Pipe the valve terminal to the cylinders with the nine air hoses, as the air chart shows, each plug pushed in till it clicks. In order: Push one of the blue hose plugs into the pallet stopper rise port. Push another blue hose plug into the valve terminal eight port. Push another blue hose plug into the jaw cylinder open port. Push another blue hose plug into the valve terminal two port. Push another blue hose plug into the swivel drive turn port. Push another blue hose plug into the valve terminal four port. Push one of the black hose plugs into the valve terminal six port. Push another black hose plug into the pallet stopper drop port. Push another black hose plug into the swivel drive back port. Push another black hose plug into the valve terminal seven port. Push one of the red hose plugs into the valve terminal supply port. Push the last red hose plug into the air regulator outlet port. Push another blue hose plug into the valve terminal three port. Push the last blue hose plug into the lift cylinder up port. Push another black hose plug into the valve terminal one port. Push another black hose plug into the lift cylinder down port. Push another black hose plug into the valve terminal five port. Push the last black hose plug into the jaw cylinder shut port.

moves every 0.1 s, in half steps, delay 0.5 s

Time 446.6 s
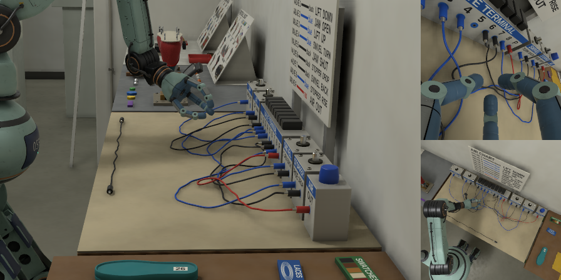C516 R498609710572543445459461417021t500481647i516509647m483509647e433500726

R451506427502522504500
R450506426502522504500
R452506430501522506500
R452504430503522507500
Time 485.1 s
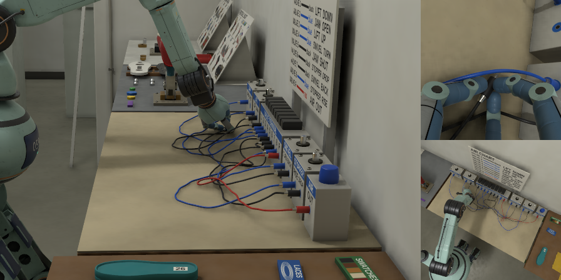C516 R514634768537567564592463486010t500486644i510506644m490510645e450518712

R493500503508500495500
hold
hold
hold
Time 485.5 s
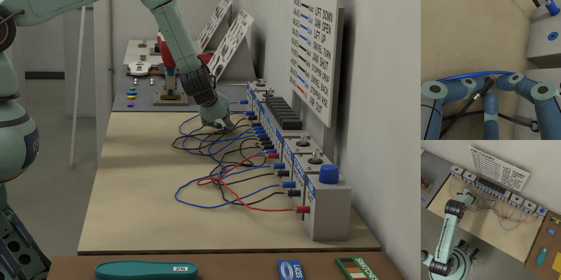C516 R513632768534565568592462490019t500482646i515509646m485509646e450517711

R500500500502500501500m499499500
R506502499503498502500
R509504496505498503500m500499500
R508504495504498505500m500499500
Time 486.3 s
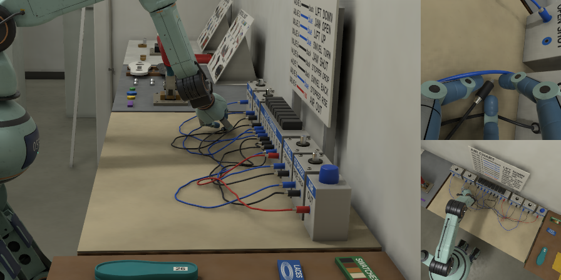C516 R513632769535559573591461488023t500481647i517510647m482510647e451519710

R499506502m499499500
R499506502
hold
hold
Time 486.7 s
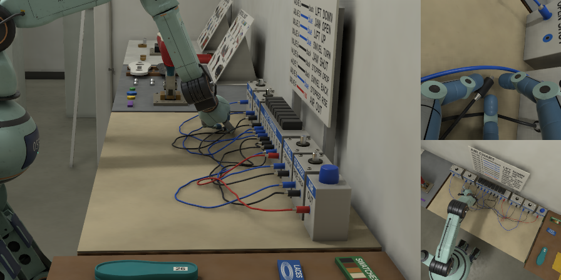C516 R514633768533559574592463488022t500481647i517510647m483510647e452521709

Rt500503500i497498500m501497501
R499506502t500503499i495497498m502497499
Rt500505498i493496497m505495498
Rt500505498i493496497m504495497
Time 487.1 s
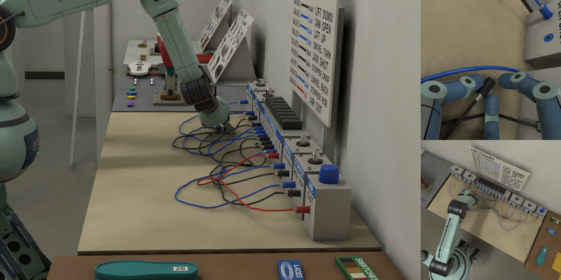C516 R514634768533558574592463488022t500481647i517510647m485510646e452521709

R500504500m503495498
hold
hold
Rt500503499
hold
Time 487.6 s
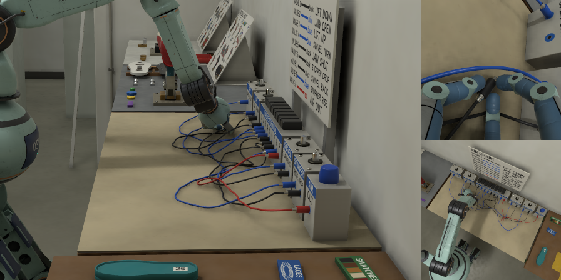C516 R514634768533558574592463488013t500485646i512507645m489510645e452522709

hold
R499496502
R499490502500498500500
R498484503500492500500
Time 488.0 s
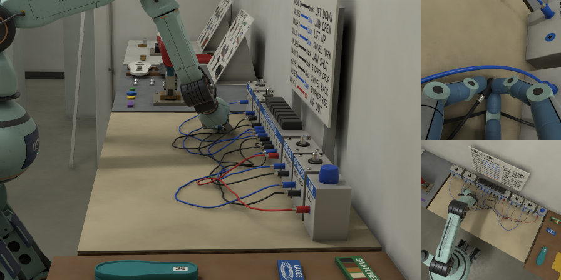C516 R514634768533558574592463488008t500486646i508504644m491510645e452522709

R500482504500484500500
R497488508500476500500
R494494510500470500500
R493500512500468500500
R493504512500470500500
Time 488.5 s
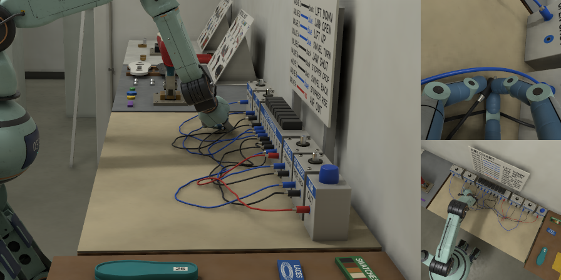C516 R513633769532558575592463489008t500486646i508504644m490509645e452521709

R494508510502474501500m502496499
R497510508502480501500
R498512503500488500500
R499512502500496500500
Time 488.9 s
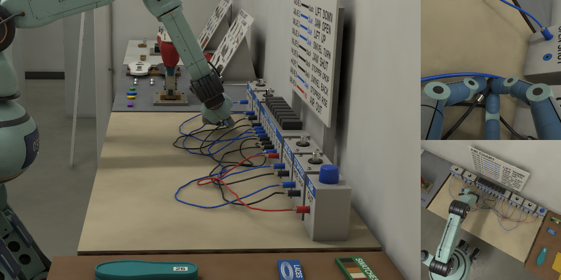C516 R512631771515558580592463510009t500486646i508505644m490509645e453524708

R500508500
R498506499
hold
hold
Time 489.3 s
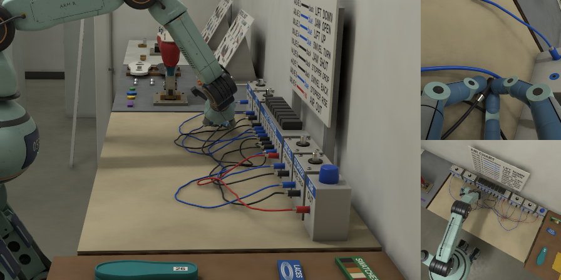C516 R510632773503558581590463523009t500486646i508505644m489509645e455529707

hold
Ri501500501
Rt500501500i503502502m499497500
Rt500498501i506503503m496499501
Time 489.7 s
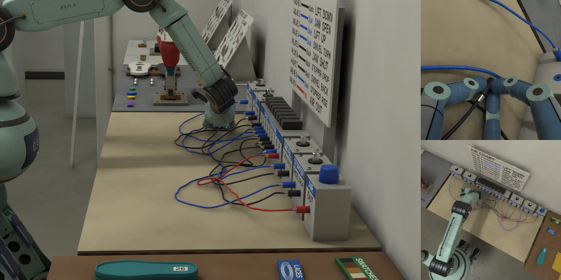C516 R510634772503558581590463523009t500486646i508505644m490509645e455530707

R498500499t500497501i506504502m495499501
R498502499m495499501
Rm495498501
R502504501t500501500i500500501m498497501
Ri499499500m498496501
R500506500t500502499i498499499m499497500
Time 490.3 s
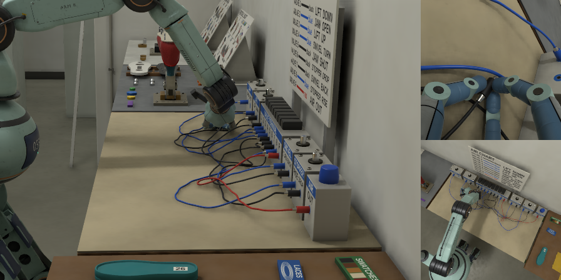C516 R510634772503558581590463523013t500485646i511506646m489510646e455530707

R499508502t500506498i494496497m504494497
Ri494496497m504494497
hold
hold
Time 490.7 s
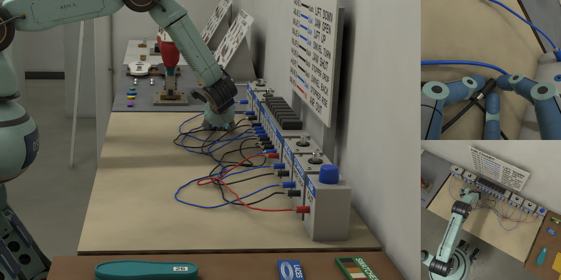C516 R510634772503558581590463523016t500484647i514508647m488510646e455530707

R499504502m503493498
hold
hold
R498498499
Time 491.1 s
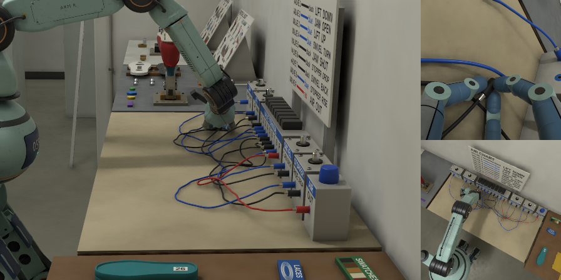C516 R510634772503558581590463523010t500487646i510506645m490510645e455531707

R500492496
R502490489500500500500
R503488483500500496500i501501501m501495499
R503484476501498491500t500503499
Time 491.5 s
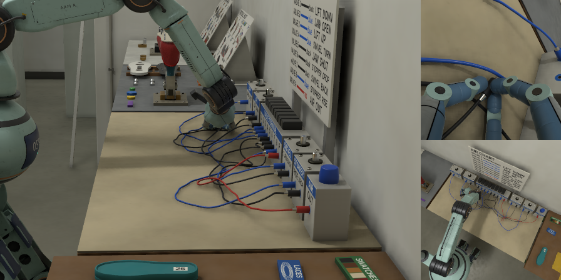C516 R510634772503558581590463523008t500487646i507504644m491511645e455531707

R504482472500498488500
R507478474501498487500
R508476479501496484500
R507476485501496484500
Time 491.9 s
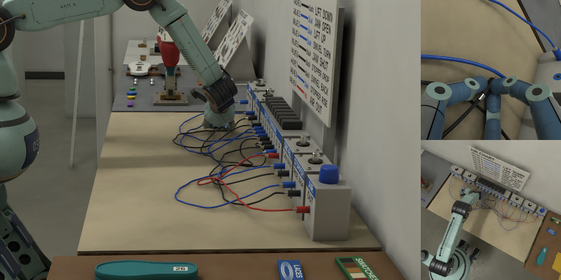C516 R510633770503558581590463523008t500486646i507504644m490510646e455528706

R505478492500498488500
R502488497502498494500
hold
R500500500
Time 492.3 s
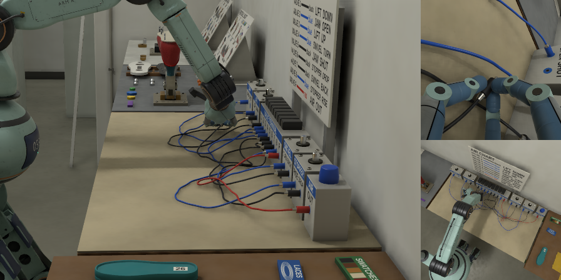C516 R511628765507557582585454524009t500486647i508505644m490509646e454524703

hold
R500498500
R500492500
R500482500
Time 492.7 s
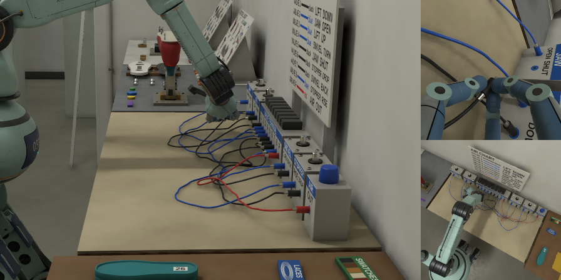C516 R512625763510556582581448526009t500486647i508505644m490509646e453521702

R502468501500500496500
R503458502500498488500
R509460501500496477500
R514468500501494468500
R517472499504494464500
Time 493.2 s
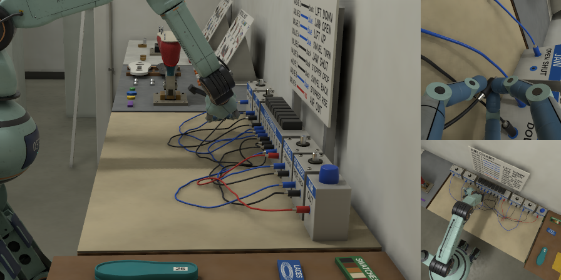C516 R512623763510556582581448526009t500486647i508505644m490509646e453520701

R519472500504494464500
R523466500504494464500
R530458498505494463500
R543464499503494462500
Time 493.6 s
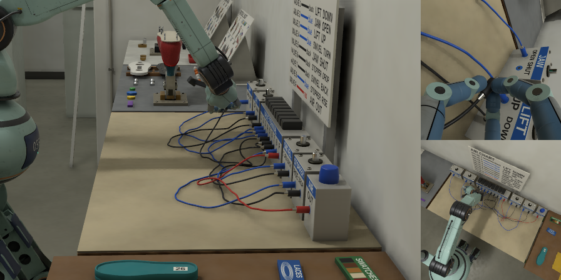C516 R514616763514554583575440527009t500486647i508505644m490509646e451514701

R554478501502494466500
R554498504502494475500
R549516505502498482500
R531520503
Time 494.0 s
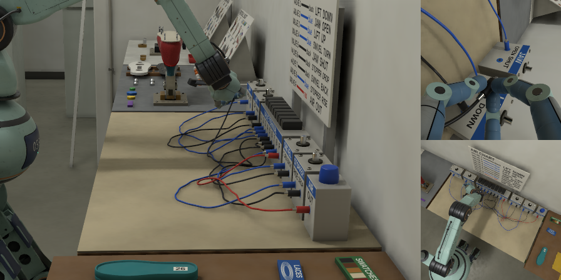C516 R518609764524547585555422528009t500486647i508505644m490509646e450511701

R515516502
hold
R500504500500500500500
R500500500
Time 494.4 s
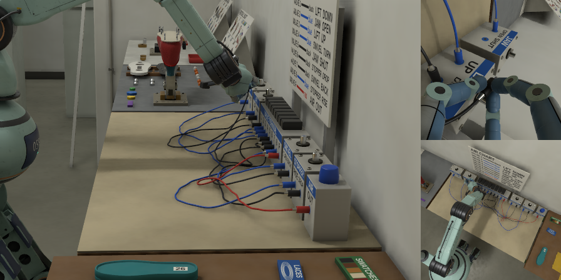C516 R529604764530539587533410529009t500486647i508505644m490509646e452516700

hold
hold
R504502500
R508506498t500503499m502497499
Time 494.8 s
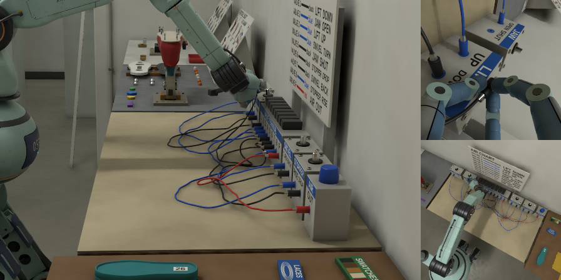C516 R534607764532538587529409529009t500486647i508505644m490509646e454521700

R509506496t500501500m501499500
R506506499t500499500m499500500
R506506499t500498500i502501500m498500500
R506508502
R506508502
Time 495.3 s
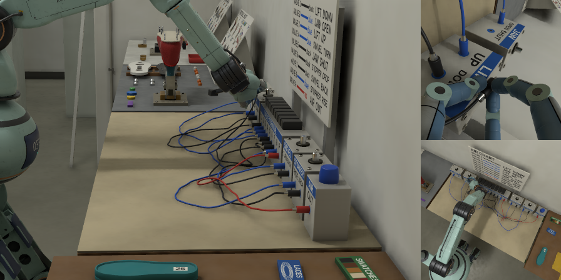C516 R534607764532538587529409529009t500486647i508505644m490509646e454522700

R504506500
hold
Ri498499499m501498499
Rt500503500i503501502m499496500
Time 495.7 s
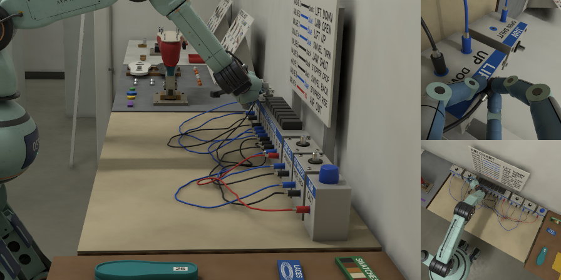C516 R535608764532538587529409529011t500485647i508505644m489512646e455524700

R502502501t500503499i499499500m502495498
hold
Rt500502499i497498499m504497498
hold
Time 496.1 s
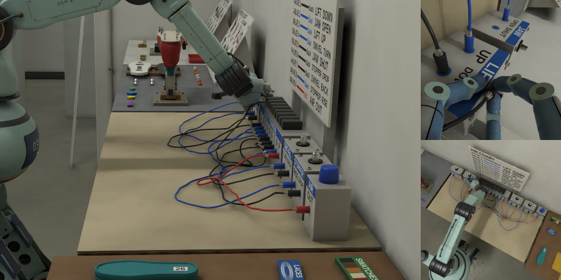C516 R536609764532538587529409529015t500484647i512507645m487511647e455525700

hold
hold
hold
hold
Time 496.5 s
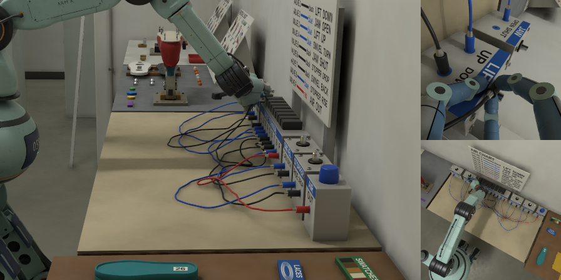C516 R536610764532538587529409529013t500486646i513507646m487508646e455525700

hold
hold
hold
hold
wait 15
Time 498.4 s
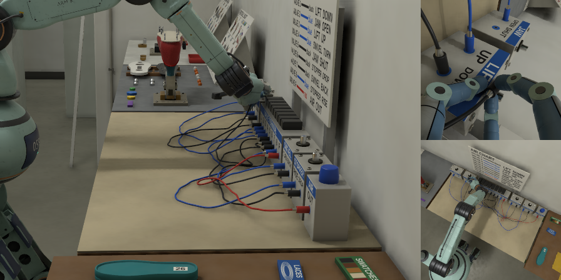C516 R536610764532538587529409529013t500486646i513507646m487508646e455525700

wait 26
Rt500505498i493497497m508495497
Rt500511495i486493492m514491492
R503502499t500516491i479489486m521487486
hold
hold
hold
R503500499
hold
R501500498
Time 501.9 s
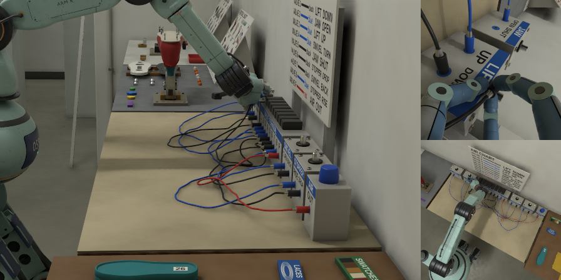C516 R536610764532538587529409529009t500489645i512505645m489506645e455525700

hold
hold
R502500501
R500500500t500517490i476488483m524486483
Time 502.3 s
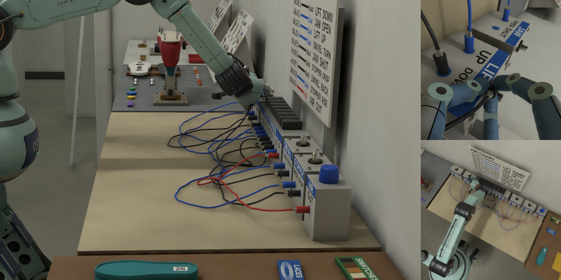C516 R536609764532538587529409529008t500489645i512505645m489506645e455525700

Rt500518489i475487482m525486482
R497498501t500516491i477489485m523487484
R494496501t500512494i481491489m518490489
R494494501
R492492502502502501500
R486492503503506502500
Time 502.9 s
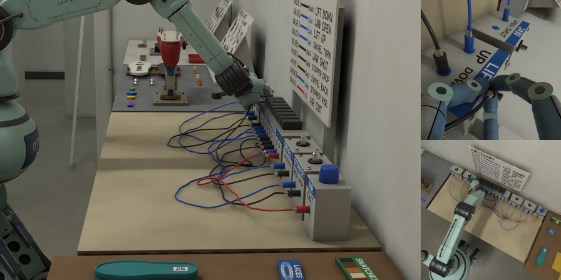C516 R536609764532538587529409529008t500489645i512505645m489506645e455525700

R476492508507512504500
R465490514510516506500
R461490520514522509500
R463492524517526511500
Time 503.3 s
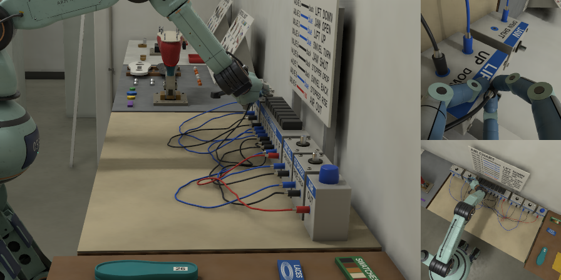C516 R535608764532537587529409528008t500489645i512505645m488506646e454523700

R469498530519526512500
R477502537519526512500
R480506539517528511500
R481510542517528511500
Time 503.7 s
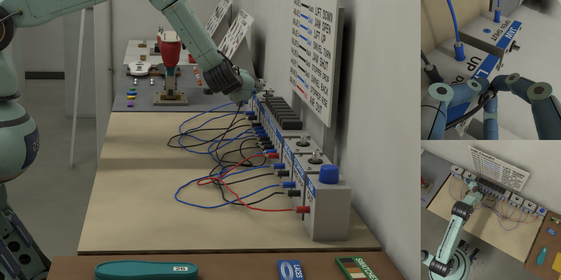C516 R529606766540533585535409519008t500489645i512505645m488506646e451516703

R478512546517528511500t500514492i480491487m520489487
R479514548517528511500
R479516548517528511500t500515491i478489485m523488485
R480516547517528511500t500517490i475488483m525487482
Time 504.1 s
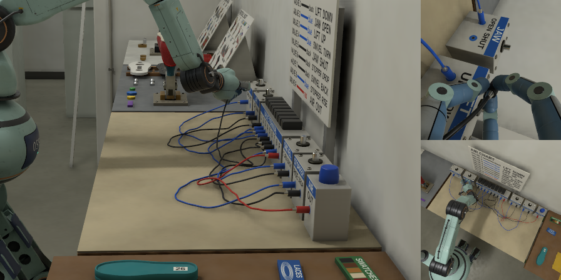C516 R524605772552527581544410501008t500489645i512505645m488506646e449514708

R483516542517528511500t500518489i474487482m526486481
R485516538519528512500t500516491i476489484m524487484
R490516531517528511500t500517490i474488482m526486481
R493518526517528511500
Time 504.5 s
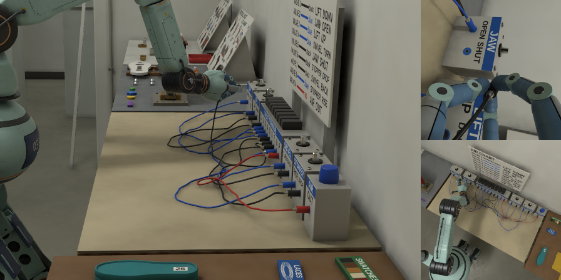C516 R520608782566522571550416480008t500490645i512505645m488506646e446515719

R497520527517528511500t500515491i477489484m524487483
R501522524517528511500t500514492i478490486m523488485
R504522524517528511500t500515491i476490484m525488483
R507526523517528511500t500517490i474489482m527486481
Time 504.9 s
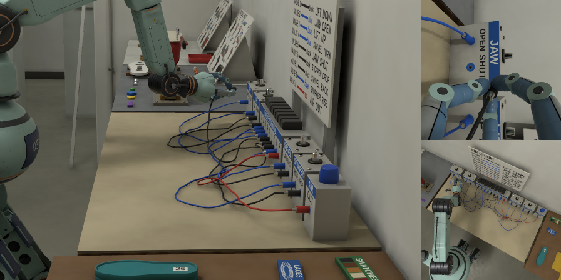C516 R517611791578520559550424459007t500490645i512504645m488506645e442519732

R512528522517528511500
R517528518517528511500
R521526511515524510500t500516490m527486480
R525524506512518507500
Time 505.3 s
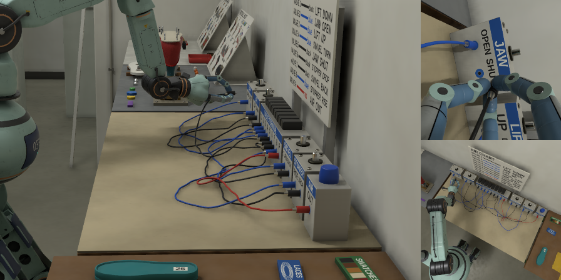C516 R517616796587520544545435439007t500491645i512504645m488506646e438524741

R522518502508512505500
R515510502504506505500
R509504501t500514492i477489485m524488484
R503500499500502500500t500510494i481492489m519490488
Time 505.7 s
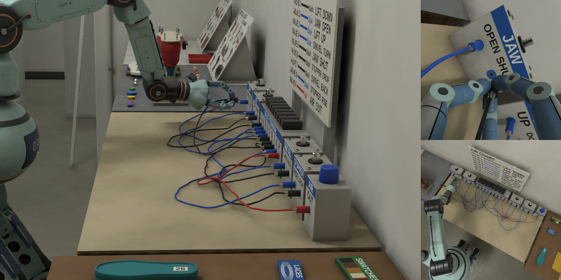C516 R520622800594522528535447423006t500491644i511504645m488506646e434532749

hold
hold
Rt500511494
R502500504500500496500
